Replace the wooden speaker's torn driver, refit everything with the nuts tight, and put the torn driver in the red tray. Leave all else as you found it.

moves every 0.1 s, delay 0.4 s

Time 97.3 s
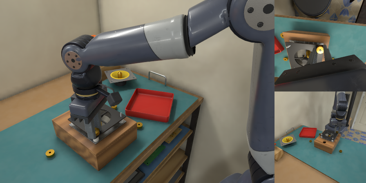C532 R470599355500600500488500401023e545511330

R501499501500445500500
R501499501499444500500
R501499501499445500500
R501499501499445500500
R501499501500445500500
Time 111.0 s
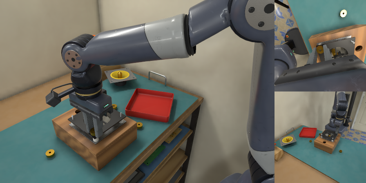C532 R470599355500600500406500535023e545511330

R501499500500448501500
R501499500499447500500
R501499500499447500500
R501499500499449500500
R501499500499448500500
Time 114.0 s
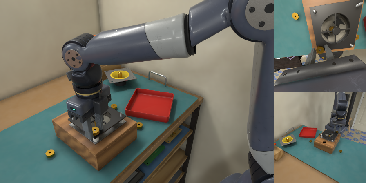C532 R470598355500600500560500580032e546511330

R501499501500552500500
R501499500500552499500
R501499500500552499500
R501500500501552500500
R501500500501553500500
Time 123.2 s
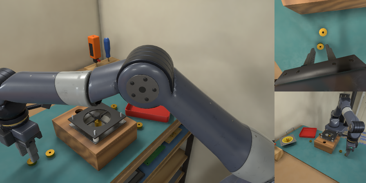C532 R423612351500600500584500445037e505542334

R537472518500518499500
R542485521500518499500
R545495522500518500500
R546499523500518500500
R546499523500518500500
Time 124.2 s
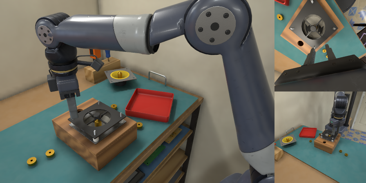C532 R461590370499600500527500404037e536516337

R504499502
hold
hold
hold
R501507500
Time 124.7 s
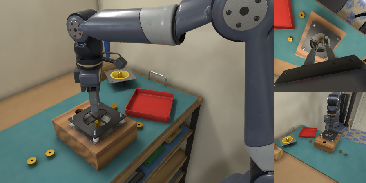C532 R469589374499600500508500400037e543513337

R501514499
R501518499
R501517500
R502514500
R502508500
R501504500
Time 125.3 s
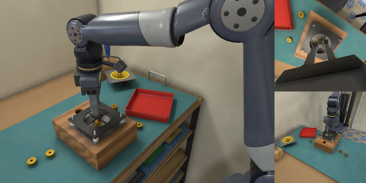C532 R469594374500600500508500400037e542514337

hold
R501500500
R501500500500500500463
hold
hold
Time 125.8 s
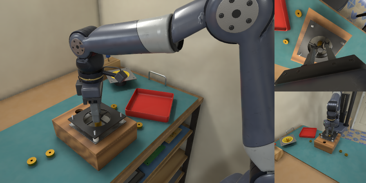C532 R469599374500600500508500400037e541514338

hold
hold
hold
R501497500
R501490500
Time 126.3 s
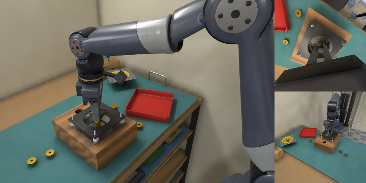C532 R469599374500600500508500400020e541514338

R501482500
R501477500
R501477500
R501486500
R501495500
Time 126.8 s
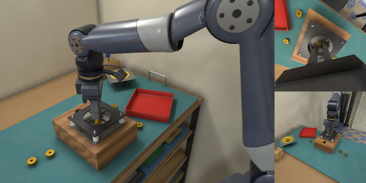C532 R469596374500600500508500400020e541514337

hold
hold
R496499490
R490499479
R484499467
R480500460
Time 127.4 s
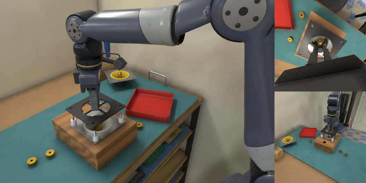C532 R469590374500600500508500400020e543513337

R478499456500500500500
R477499455
R477502455
R478506458
R480516462
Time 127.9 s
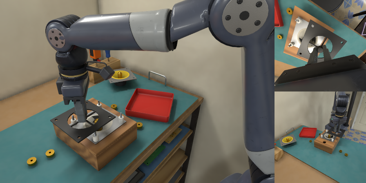C532 R459590356500600500508500400020e538514331

R484528468
R490539478
R494545487
R498546495
R500544498
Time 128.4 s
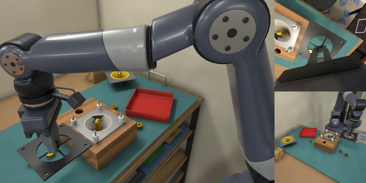C532 R447597335500600500508500400020e529518325

R501533500
R502520500
R502509501
R501503500500500500516
R501500500
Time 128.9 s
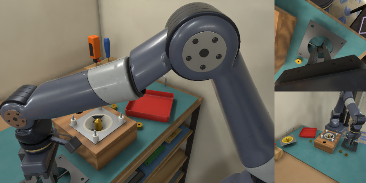C532 R445621331500600500508500400020e521524324

R501500500
hold
hold
hold
R501482500500506500494
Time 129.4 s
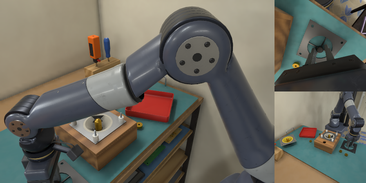C532 R445623331500600500508500400036e520525324

R502464501500511500500
R504451503500513501500
R507449507500513500504
R514450514500513500500
R521457522500513499500
R530470531500513499500
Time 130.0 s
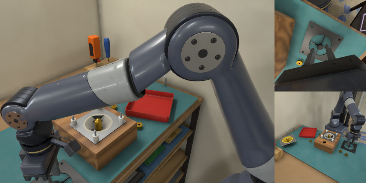C532 R446613331500600500498500400036e525521324

R535485537500513500500
R538494540500513500500
R538498540501513500500
R538499541501513500500
R538499540500513499500
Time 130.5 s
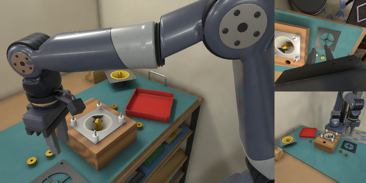C532 R456592342500600500473500404030e539513327

R538500540500513499500
R535500536500512500500
R527501528501512500500
R518503519501512499500
R509502509500508499500
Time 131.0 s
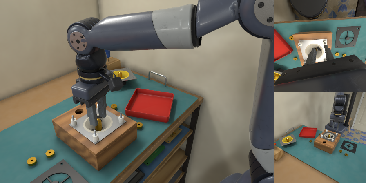C532 R477591364500600500450500413030e552509331

R503501503500503500500
hold
hold
hold
R501508500
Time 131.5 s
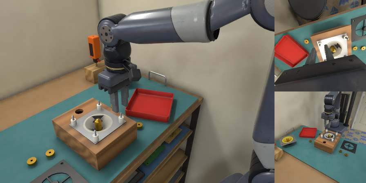C532 R487592375500600500435500424030e556508333

R501518500
R501524501
R501523501
R501518500
R501512499
R500505500
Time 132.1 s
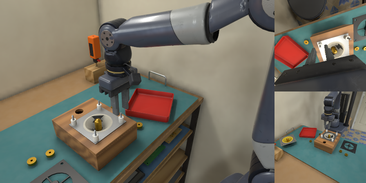C532 R487597375500600500435500424030e554509334

R500502500
hold
hold
R501500500500500500470
hold
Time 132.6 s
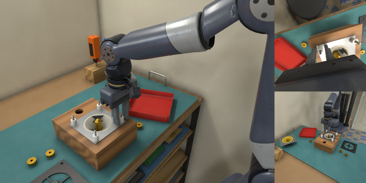C532 R487605375500600500435500424030e552509335

hold
hold
R501497500500502500500
R501487500500508500500
R501476500500515500500
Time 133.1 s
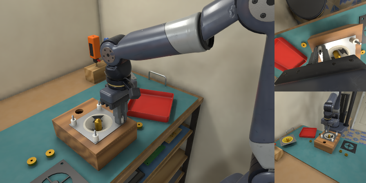C532 R487605375500600500435500424015e552509335

R501471500500518500500
R501472500500518500500
R501482500500511500500
R501493500500504500500
hold
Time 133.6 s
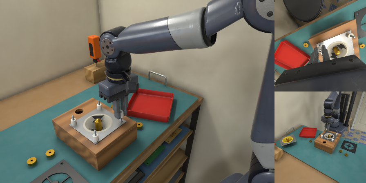C532 R487596375500600500422500438015e555508333

hold
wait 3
R500500501
hold
R501500500
hold
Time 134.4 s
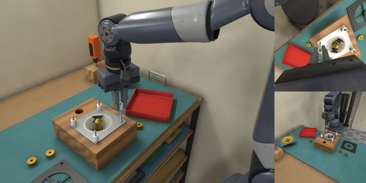C532 R487592375500600500416500446015e556508333

R503500500
R515500504
R529501509
R540508513
R545518513
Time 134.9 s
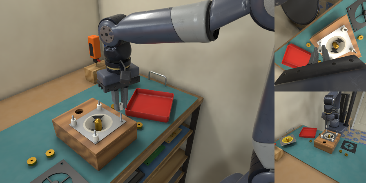C532 R487592375500600500416500446015e556508333

R536532510
R523544507
R511550504
R503548501
R501538500
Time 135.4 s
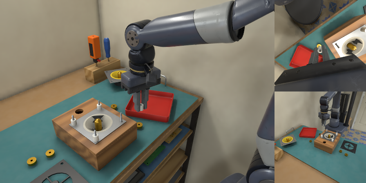C532 R506600381500600500416500446015e564506331

R500524500
R501512500
R501505500500500500515
hold
R500500500
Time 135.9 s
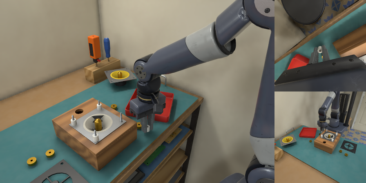C532 R509622382500600500416500446015e556509339

hold
hold
hold
R501484500500498501500
R501467500500495501500
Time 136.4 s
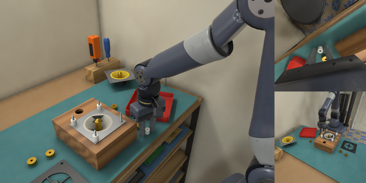C532 R509624382500600500416500446030e555509339

R500455500500494500500
R497451500500495499500
R489450503500495500500
R480456505500495500500
R467468508500495500500
R456480511500494500500
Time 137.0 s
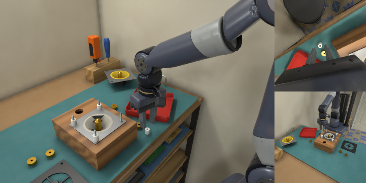C532 R508609382500600500420500440030e563506332

R451493512499494500500
R449498512499495500500
R451500512500495500500
R454501511500494500500
R465502508500494501500
